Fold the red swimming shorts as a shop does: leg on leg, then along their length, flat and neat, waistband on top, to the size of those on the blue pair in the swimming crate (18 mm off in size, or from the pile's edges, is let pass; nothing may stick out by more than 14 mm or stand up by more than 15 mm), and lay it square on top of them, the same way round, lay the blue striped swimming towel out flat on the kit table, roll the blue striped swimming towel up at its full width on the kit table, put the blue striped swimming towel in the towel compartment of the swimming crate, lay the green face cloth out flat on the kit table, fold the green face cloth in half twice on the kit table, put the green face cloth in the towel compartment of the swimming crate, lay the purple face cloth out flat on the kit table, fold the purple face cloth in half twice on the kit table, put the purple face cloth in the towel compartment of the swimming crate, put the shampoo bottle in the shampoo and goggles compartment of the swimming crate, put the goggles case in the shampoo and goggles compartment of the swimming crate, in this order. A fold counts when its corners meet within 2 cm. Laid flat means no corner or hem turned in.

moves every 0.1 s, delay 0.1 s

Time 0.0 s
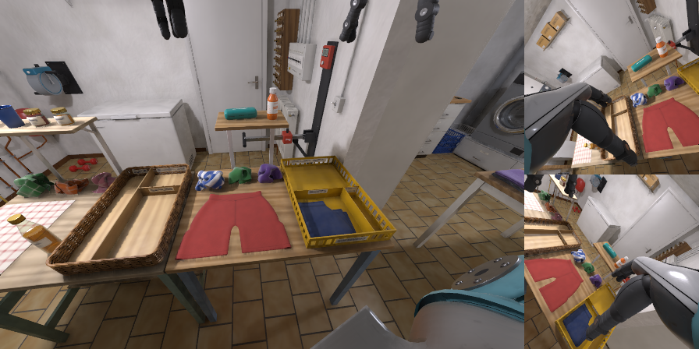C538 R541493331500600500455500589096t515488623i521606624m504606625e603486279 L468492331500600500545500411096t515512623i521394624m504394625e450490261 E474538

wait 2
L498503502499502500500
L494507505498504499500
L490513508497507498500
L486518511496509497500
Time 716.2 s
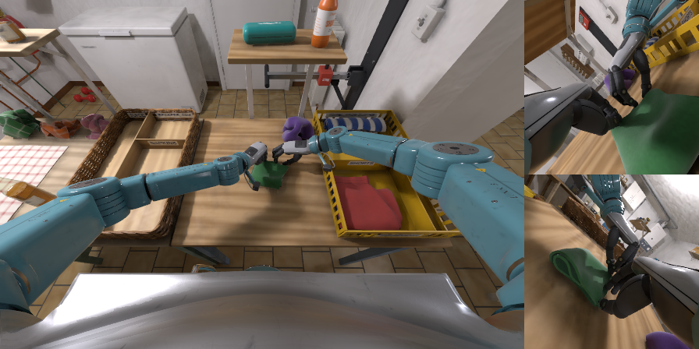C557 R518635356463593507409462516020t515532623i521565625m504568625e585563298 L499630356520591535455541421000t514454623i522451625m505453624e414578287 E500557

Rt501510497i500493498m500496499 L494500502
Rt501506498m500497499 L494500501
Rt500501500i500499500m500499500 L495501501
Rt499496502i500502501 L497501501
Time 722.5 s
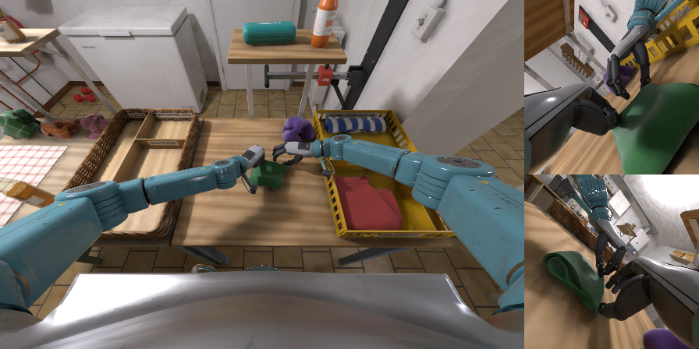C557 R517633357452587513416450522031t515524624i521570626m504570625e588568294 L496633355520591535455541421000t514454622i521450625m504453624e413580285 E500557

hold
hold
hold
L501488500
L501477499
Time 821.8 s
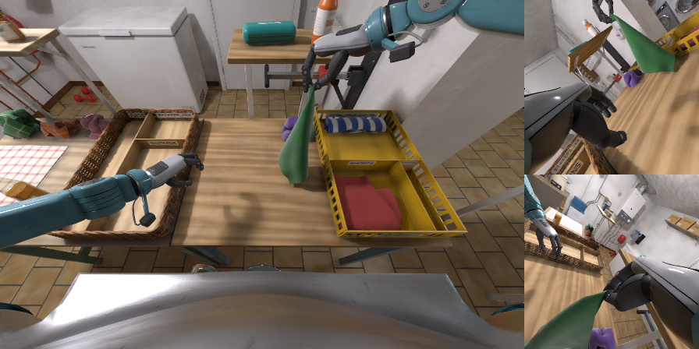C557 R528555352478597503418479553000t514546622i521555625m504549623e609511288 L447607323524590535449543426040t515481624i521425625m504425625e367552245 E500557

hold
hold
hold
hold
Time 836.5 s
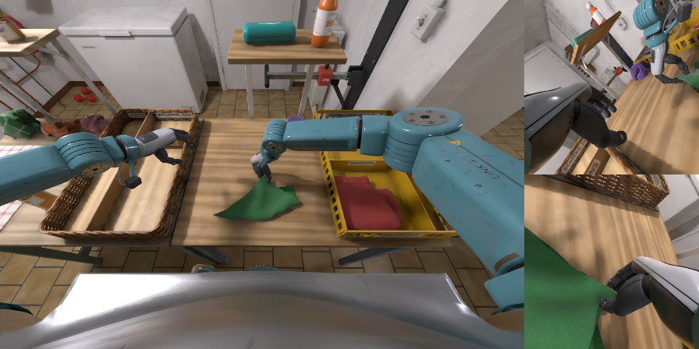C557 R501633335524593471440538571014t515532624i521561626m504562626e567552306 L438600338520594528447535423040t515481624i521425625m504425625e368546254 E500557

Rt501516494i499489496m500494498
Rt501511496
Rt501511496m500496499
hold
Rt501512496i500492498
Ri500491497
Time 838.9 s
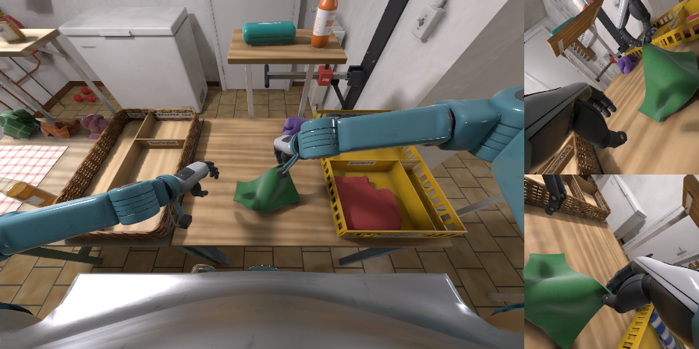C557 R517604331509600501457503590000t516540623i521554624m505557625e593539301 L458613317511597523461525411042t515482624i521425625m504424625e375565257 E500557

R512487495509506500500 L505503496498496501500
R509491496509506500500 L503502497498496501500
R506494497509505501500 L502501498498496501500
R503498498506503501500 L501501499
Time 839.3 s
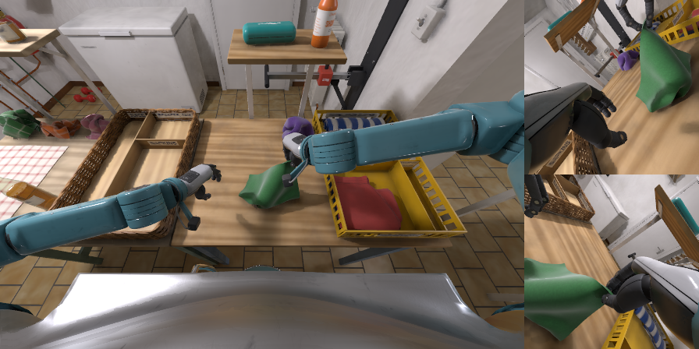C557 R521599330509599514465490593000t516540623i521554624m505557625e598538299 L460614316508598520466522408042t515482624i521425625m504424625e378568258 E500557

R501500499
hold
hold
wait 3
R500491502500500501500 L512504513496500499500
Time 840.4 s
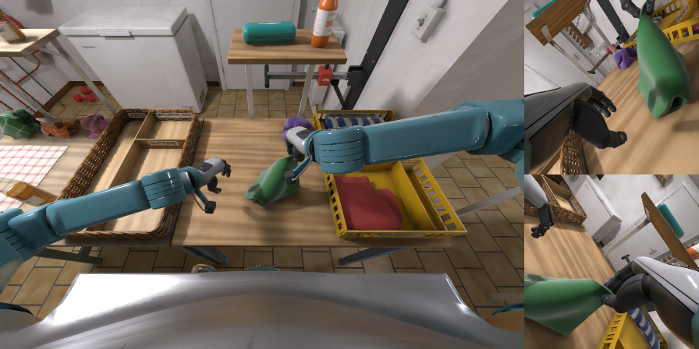C557 R522593331507598518467485593000t516540623i521554624m505557625e600536298 L468616323509599511468514406042t515482624i521425625m504424625e387574268 E500557

R501490502501500503500 L522506524491500498500
L519506522491499497500
L517505519491499497500
L515504516491499497500
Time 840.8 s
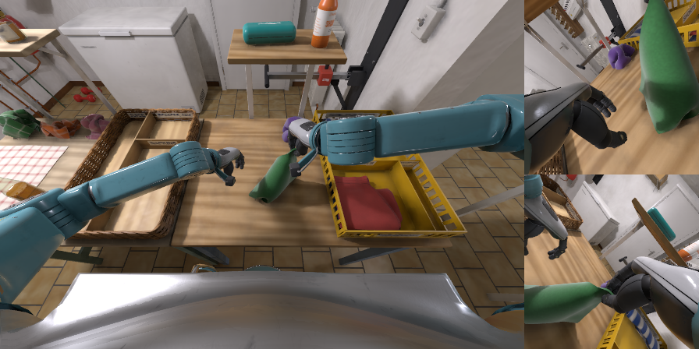C557 R522589332503598519468483593000t516540623i521554624m505557625e602535297 L478619334513599496469500405042t515482624i521425625m504424625e400576280 E500557

L513503514492499498500e516496516
R500500500e499496501 L510503513492499498500
L508503510491500497500
L505502507491500497500
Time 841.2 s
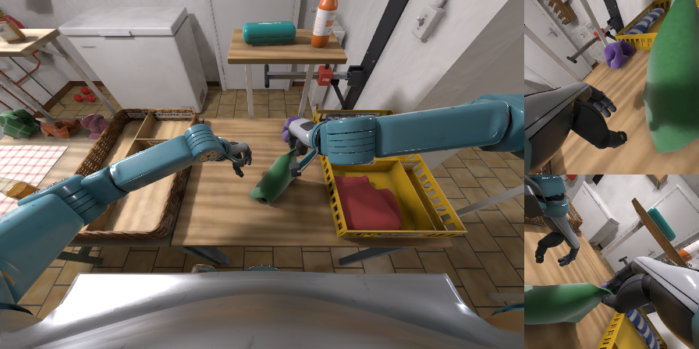C557 R522589332503598519468483593000t516540623i521554624m505557625e602534297 L483620339516598485470490405042t515482624i521425625m504424625e405575285 E500557

L503501505492499498500
L501500503495499499500
hold
L500500500
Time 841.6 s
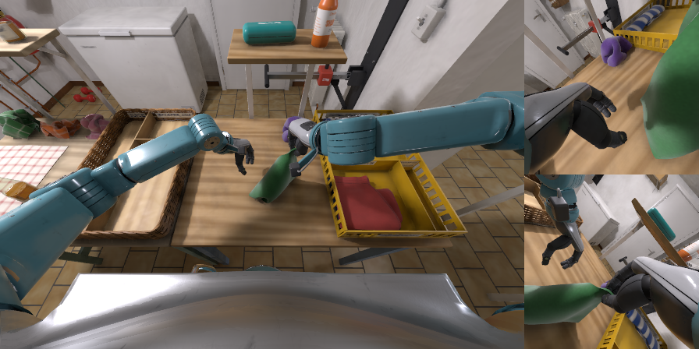C557 R522589332503598519468483593000t516540623i521554624m505557625e602534297 L485621341520595474470480407042t515482624i521425625m504424625e409574288 E500557

hold
hold
hold
R499487500500496499500 L491497492501499496500
R498474501501492498500 L482493485503499492500
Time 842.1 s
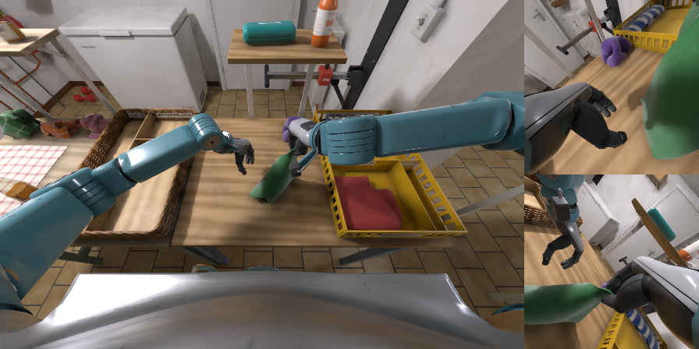C557 R522587332503598519466483592000t516540623i521554624m505557625e602532296 L484620340521594475471481406042t515482624i521425625m504424625e406574286 E500557

R498469501501490498500 L479492482504499490500
R498471501501490498500 L481493483504498490500
R499476501501491498500 L484493485504498490500
R499482501501491498500 L484494486503498490500
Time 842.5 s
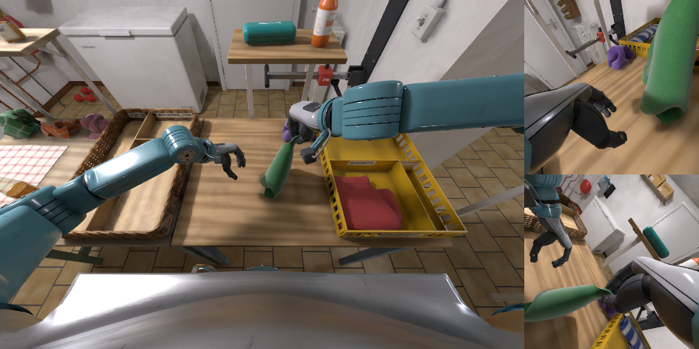C557 R521576332503598521454483587000t516540623i521554624m505557625e604527295 L477618334534592480471490405042t515482624i521425625m504424625e396575278 E500557

R498487501501488498500e508488493 L485495487503498490500
R498490500502485499500 L487496488504499490500
R499491500503483499500 L489496490504499490500
R499493500503483499500 L490497492503498490500
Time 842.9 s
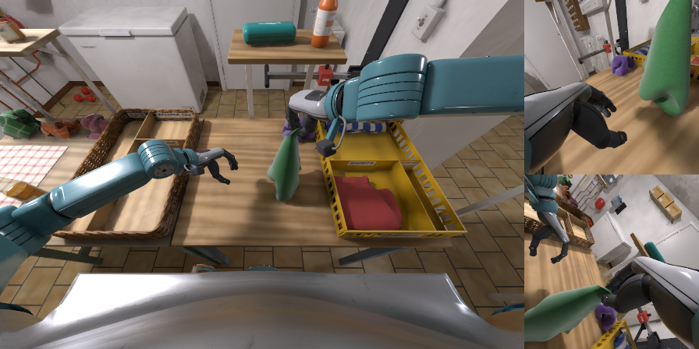C557 R521571333501597524438482576000t516540623i521554624m505556625e607522292 L472615329547587487472500404042t515482624i521425625m504424625e386573267 E500557

R499494501503483499500 L492498493503498490500
R499495500502483499500t501514494 L493499494504498490500
R499495500502484499500m500495498 L495499496504498490500
R499496500502484499500 L496500498504498490500
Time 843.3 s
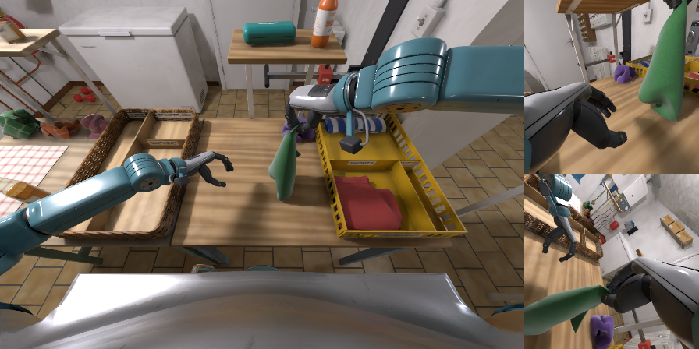C557 R520568333497596528421481558000t517540623i521554624m505556625e611522288 L469614326560580493476509403042t515482624i521425625m504424625e380572259 E500557

R499497500502483499500
R499497500503483499500
R500498500503483499500
R500499500502485499500e503496497
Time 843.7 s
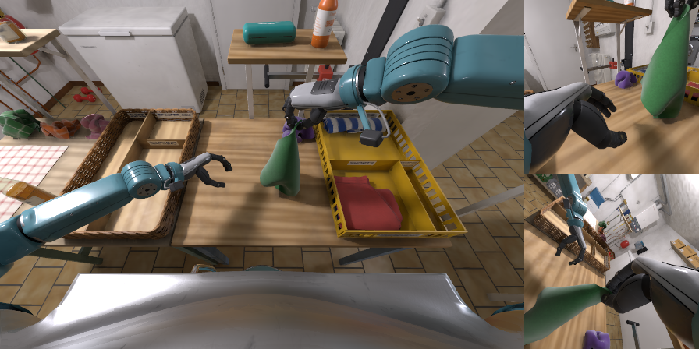C557 R519566333491595530409480536000t517540623i521554624m505556625e613521286 L469614326565576496478514403042t515482624i521425625m504424625e379571255 E500557

R500499501501490499500 L500500499
R500499501501496500500 L500500499500500499500
R500500500
hold
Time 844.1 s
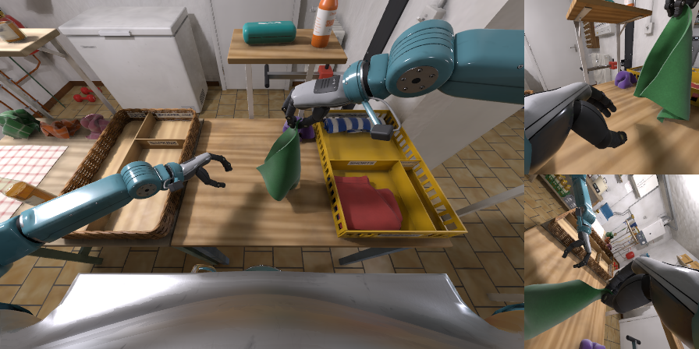C557 R519566333488594530405480525000t517540623i521554624m505556625e614520285 L469614326566575496478514403042t515482624i521425625m504424625e379571255 E500557

hold
hold
hold
hold
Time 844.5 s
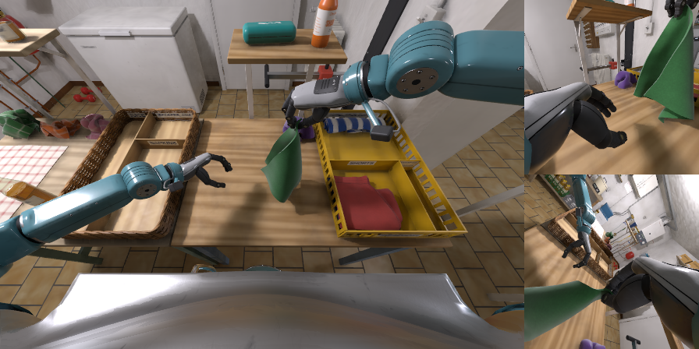C557 R519566333488594530405480525000t517540623i521554624m505556625e614520285 L469614325566575496478514403042t515482624i521425625m504424625e379571255 E500557

hold
hold
hold
hold
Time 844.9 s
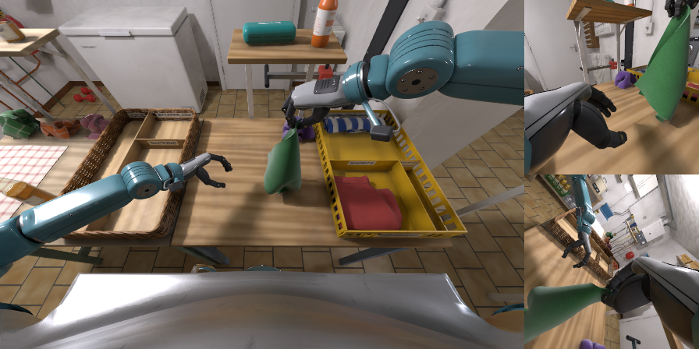C557 R519566333488594530405480525000t517540623i521554624m505556625e614520285 L469614325566575496478514403042t515482624i521425625m504424625e379571255 E500557

hold
hold
hold
hold
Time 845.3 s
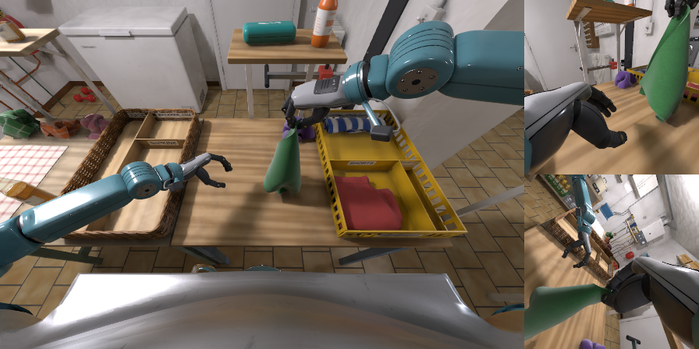C557 R519566333488594530405480525000t517540623i521554624m505556625e614520285 L469614325566575496478514403042t515482624i521425625m504424625e379571255 E500557

hold
hold
hold
hold
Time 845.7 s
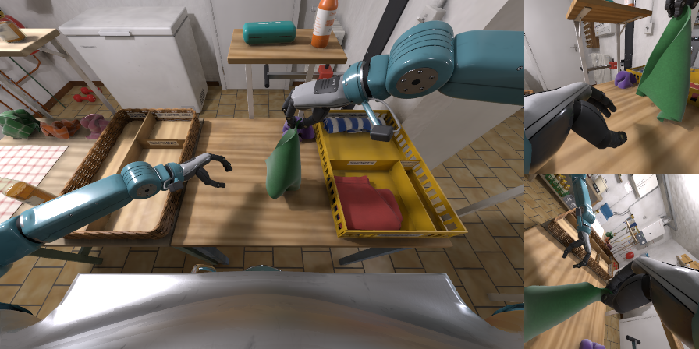C557 R519566333488594530405480525000t517540623i521554624m505556625e614520285 L469614325566575496478514403042t515482624i521425625m504424625e379571255 E500557

hold
hold
hold
hold
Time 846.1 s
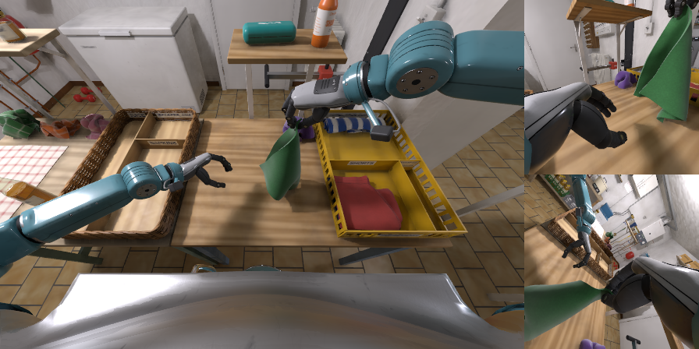C557 R519566333488594530405480525000t517540623i521554624m505556625e614520285 L469614325566575496478514403042t515482624i521425625m504424625e379571255 E500557

hold
hold
hold
hold
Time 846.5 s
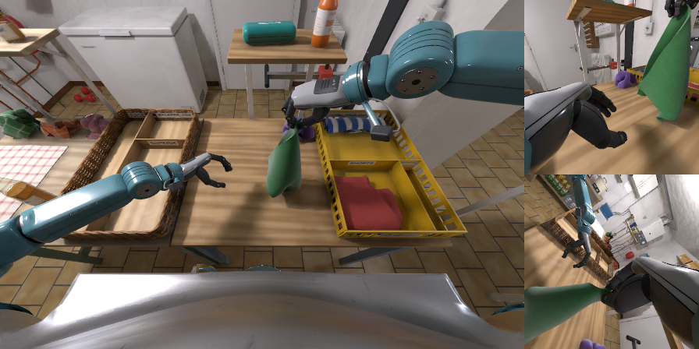C557 R519566333488594530405480525000t517540623i521554624m505556625e614520285 L469614325566575496478514403042t515482624i521425625m504424625e379571255 E500557

hold
hold
hold
hold
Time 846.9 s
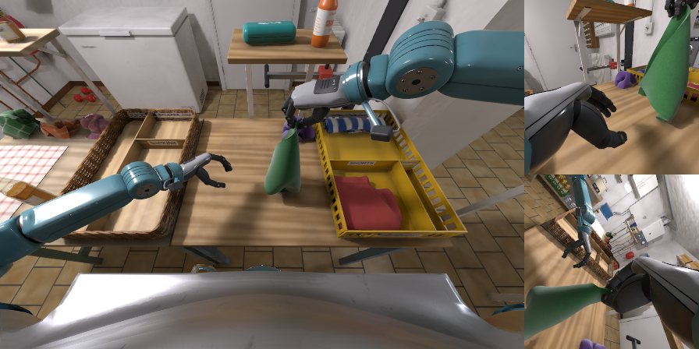C557 R519566333488594530405480525000t517540623i521554624m505556625e614520285 L469614325566575496478514403042t515482624i521425625m504424625e379571255 E500557

hold
hold
hold
hold
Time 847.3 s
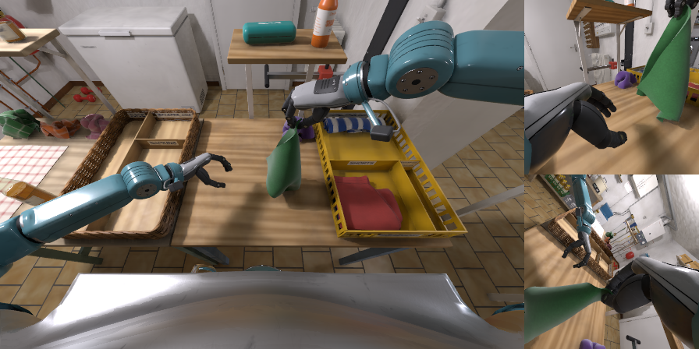C557 R519566333488594530405480525000t517540623i521554624m505556625e614520285 L469614325566575496478514403042t515482624i521425625m504424625e379571255 E500557

hold
hold
hold
hold
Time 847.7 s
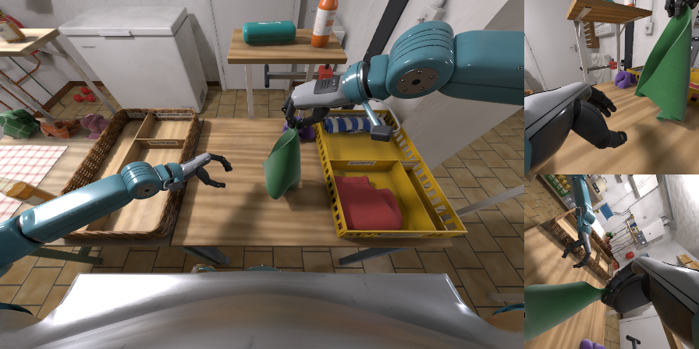C557 R519566333488594530405480525000t517540623i521554624m505556625e614520285 L469614325566575496478514403042t515482624i521425625m504424625e379571255 E500557

hold
hold
hold
hold
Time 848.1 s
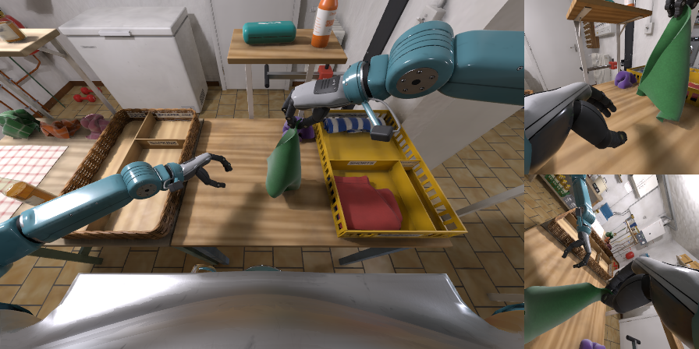C557 R519566333488594530405480525000t517540623i521554624m505556625e614520285 L469614325566575496478514403042t515482624i521425625m504424625e379571255 E500557

hold
hold
hold
hold
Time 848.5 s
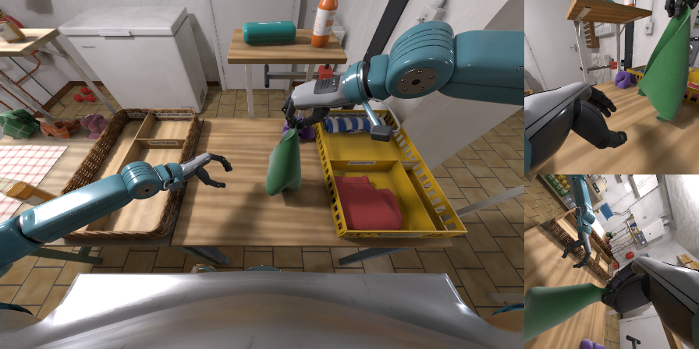C557 R519566333488594530405480525000t517540623i521554624m505556625e614520285 L469614325566575496478514403042t515482624i521425625m504424625e379571255 E500557

hold
hold
hold
hold
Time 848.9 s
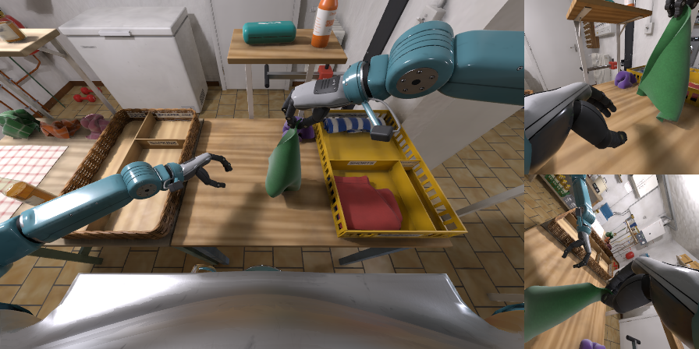C557 R519566333488594530405480525000t517540623i521554624m505556625e614520285 L469614325566575496478514403042t515482624i521425625m504424625e379571255 E500557

hold
hold
hold
hold
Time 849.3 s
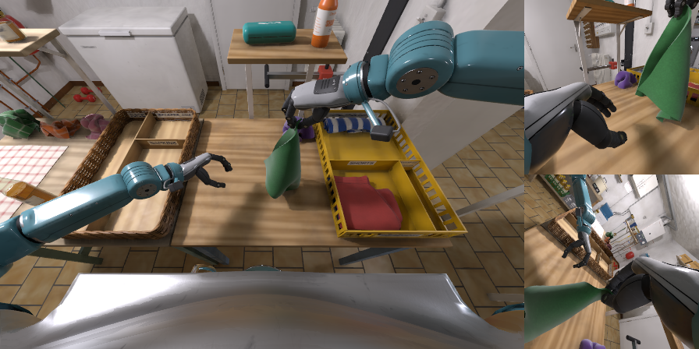C557 R519566333488594530405480525000t517540623i521554624m505556625e614520285 L469614325566575496478514403042t515482624i521425625m504424625e379571255 E500557

hold
hold
hold
hold
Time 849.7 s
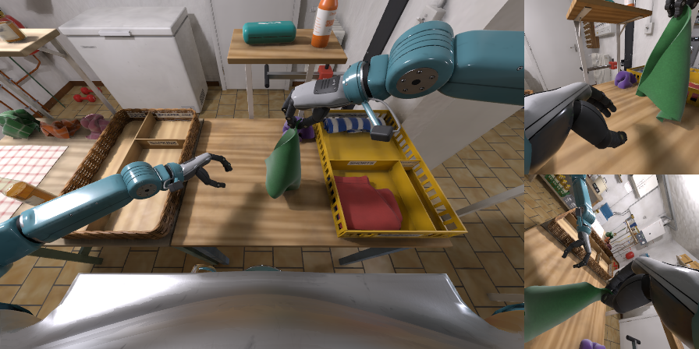C557 R519566333488594530405480525000t517540623i521554624m505556625e614520285 L469614325566575496478514403042t515482624i521425625m504424625e379571255 E500557

hold
hold
hold
hold
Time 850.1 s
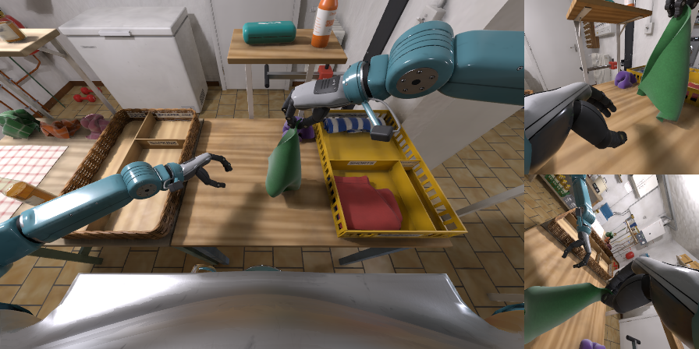C557 R519566333488594530405480525000t517540623i521554624m505556625e614520285 L469614325566575496478514403042t515482624i521425625m504424625e379571255 E500557

hold
hold
hold
hold
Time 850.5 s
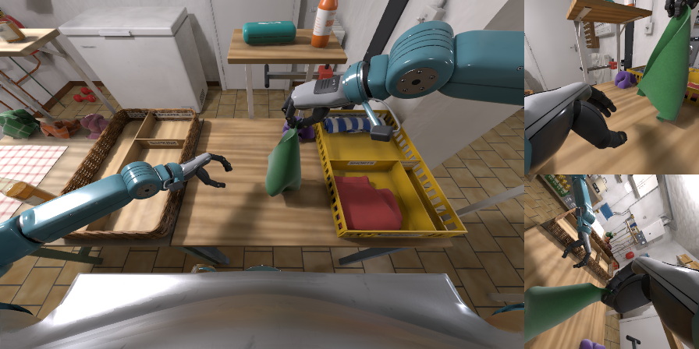C557 R519566333488594530405480525000t517540623i521554624m505556625e614520285 L469614325566575496478514403042t515482624i521425625m504424625e379571255 E500557

hold
hold
hold
hold
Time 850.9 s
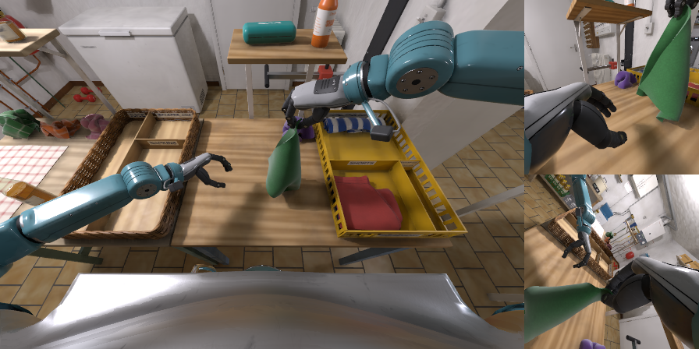C557 R519566333488594530405480525000t517540623i521554624m505556625e614520285 L469614325566575496478514403042t515482624i521425625m504424625e379571255 E500557

hold
hold
hold
hold
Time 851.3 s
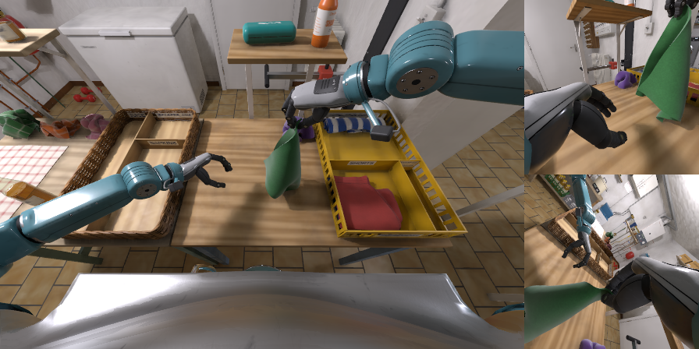C557 R519566333488594530405480525000t517540623i521554624m505556625e614520285 L469614325566575496478514403042t515482624i521425625m504424625e379571255 E500557

hold
hold
hold
hold
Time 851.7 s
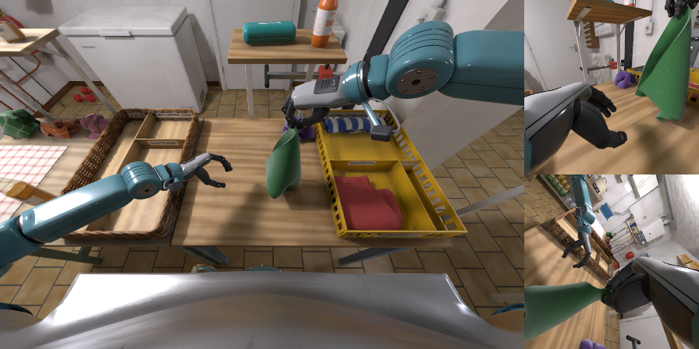C557 R519566333488594530405480525000t517540623i521554624m505556625e614520285 L469614325566575496478514403042t515482624i521425625m504424625e379571255 E500557

hold
hold
hold
hold
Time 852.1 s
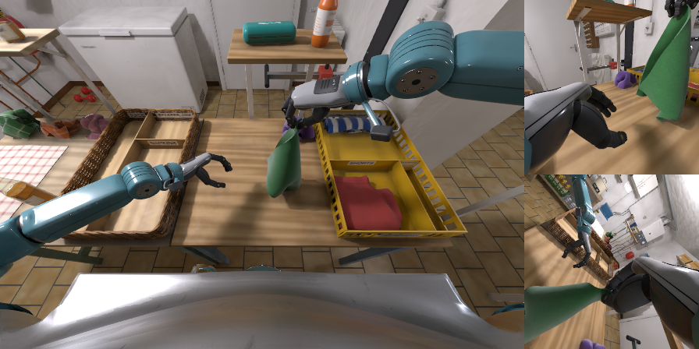C557 R519566333488594530405480525000t517540623i521554624m505556625e614520285 L469614325566575496478514403042t515482624i521425625m504424625e379571255 E500557

hold
hold
hold
hold
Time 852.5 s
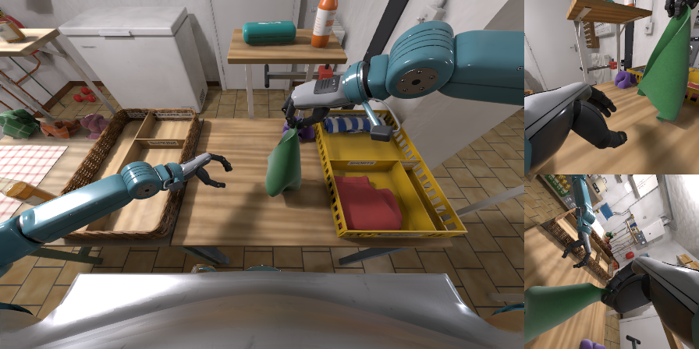C557 R519566333488594530405480525000t517540623i521554624m505556625e614520285 L469614325566575496478514403042t515482624i521425625m504424625e379571255 E500557

hold
hold
hold
hold
hold
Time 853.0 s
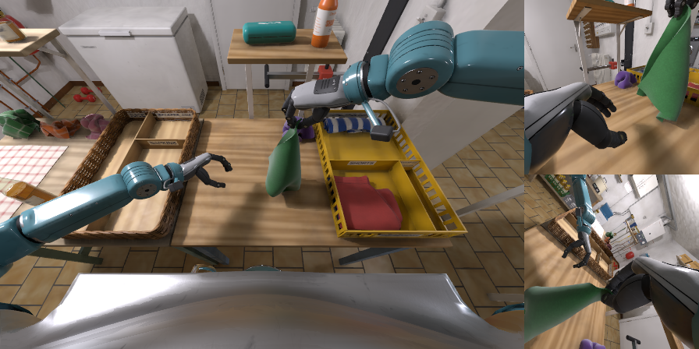C557 R519566333488594530405480525000t517540623i521554624m505556625e614520285 L469614325566575496478514403042t515482624i521425625m504424625e379571255 E500557

hold
hold
hold
hold
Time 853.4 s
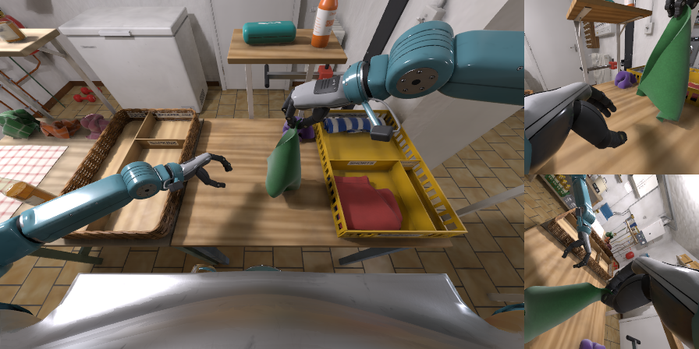C557 R519566333488594530405480525000t517540623i521554624m505556625e614520285 L469614325566575496478514403042t515482624i521425625m504424625e379571255 E500557

hold
hold
hold
hold
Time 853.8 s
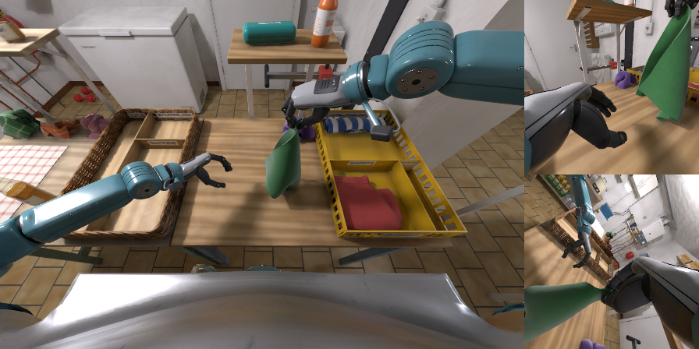C557 R519566333488594530405480525000t517540623i521554624m505556625e614520285 L469614325566575496478514403042t515482624i521425625m504424625e379571255 E500557

hold
hold
hold
hold
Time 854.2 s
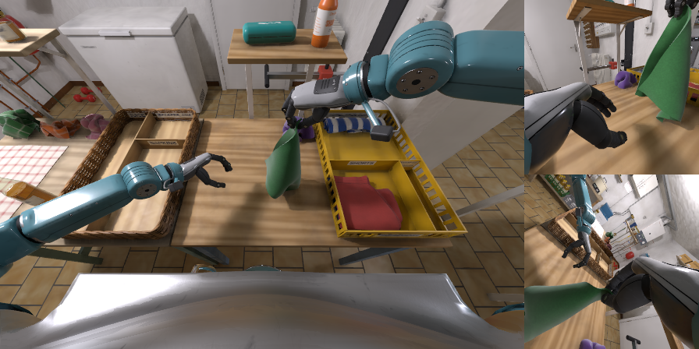C557 R519566333488594530405480525000t517540623i521554624m505556625e614520285 L469614325566575496478514403042t515482624i521425625m504424625e379571255 E500557

hold
hold
hold
hold
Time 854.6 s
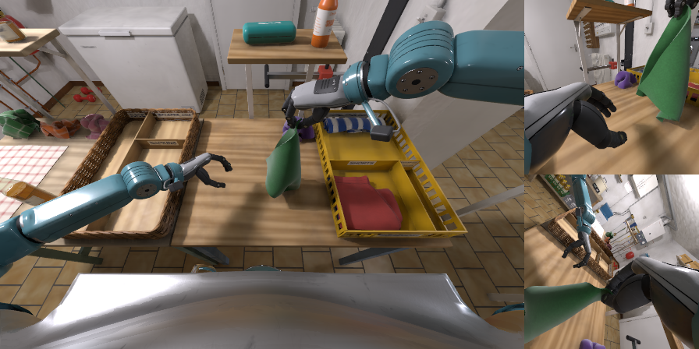C557 R519566333488594530405480525000t517540623i521554624m505556625e614520285 L469614325566575496478514403042t515482624i521425625m504424625e379571255 E500557

hold
hold
hold
hold
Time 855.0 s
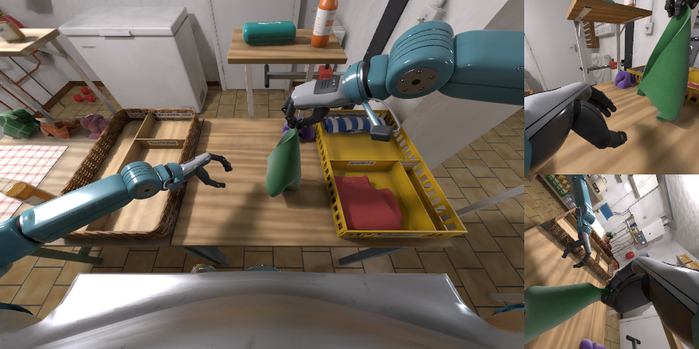C557 R519566333488594530405480525000t517540623i521554624m505556625e614520285 L469614325566575496478514403042t515482624i521425625m504424625e379571255 E500557

hold
hold
hold
hold
R500495499500494500500 L498499499
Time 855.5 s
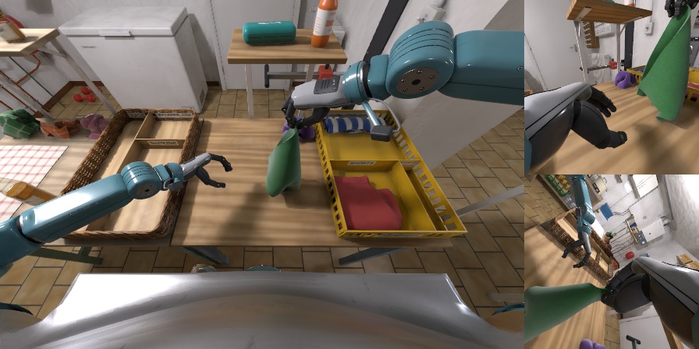C557 R519566333488594530405480525000t517540623i521554624m505556625e614520285 L469614325566575496478514403042t515482624i521425625m504424625e379571255 E500557

R500491498500488500500 L495498497
R501490498500486500500 L494497495
R501493497500486499500t500514495 L494497495
R501496497500484499500 L494497496
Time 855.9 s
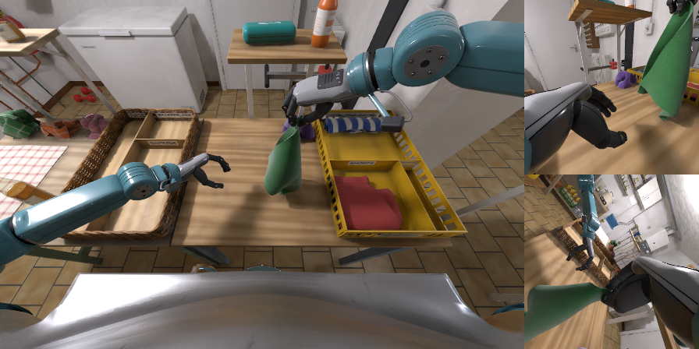C557 R519563332484594529403480512000t517540623i521554624m505556625e614520285 L467613324566575496478514403042t515482624i521425625m504424625e377570254 E500557

R501499496500483499500 L494497496
R502500494500482499500m500495498 L494497496
R502500493500482498500 L495497496
R502500493500482499500e496505505 L497498497
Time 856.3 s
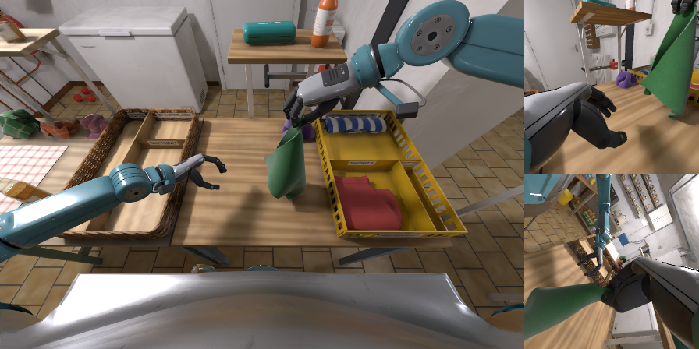C557 R520562330478595523403482485000t518541623i521554625m504555625e613525287 L464611322566575496478514403042t515482624i521425625m504424625e375566252 E500557

R503500493500482499500i499490496e494502506
R503500493501482498500t499514494
R503500494501482498500
R503500495500483498500
